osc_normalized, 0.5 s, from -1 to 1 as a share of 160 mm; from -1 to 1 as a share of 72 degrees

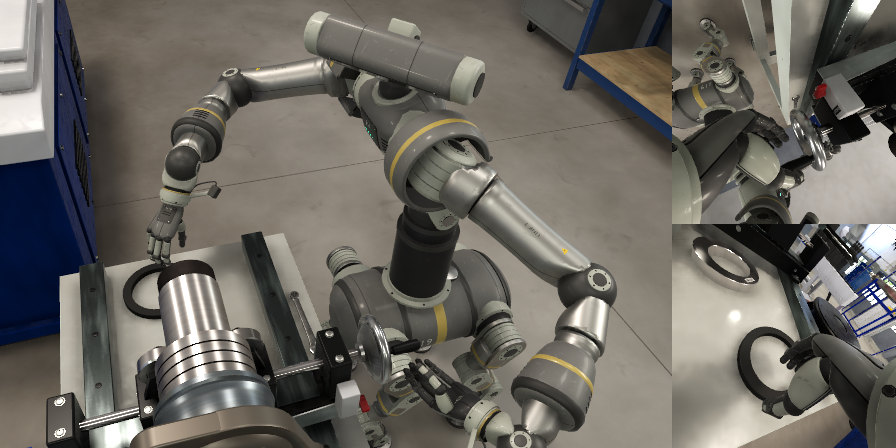R 667 -13 63, 0 0 -100, 64 77 0, 52, tips 12 7 105, 18 71 106, 3 71 105, -10 72 102, -22 68 93. L 322 485 168, 45 -77 45, 0 50 87, 42, tips 13 -12 105, 18 -67 105, 3 -67 105, -10 -67 102, -23 -69 92. Camera 679 948 1006, -28 -68 -68, -94 33 6

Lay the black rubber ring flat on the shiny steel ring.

[-0.027, -0.012, -0.232, 0.000, 0.000, 0.000, 0.02, 0.001, 0.043, 0.001, 0.000, -0.040, 0.000, 0.000, -0.051, 0.000, 0.000, -0.054, 0.000, -0.002, -0.039, 0.001, 0.000, 0.000, 0.000, 0.000, 0.000, 0.000, -0.04, 0.000, 0.000, 0.000, 0.000, 0.000, 0.000, 0.000, 0.000, 0.000, 0.000, 0.000, 0.000, 0.000, 0.000, 0.000]
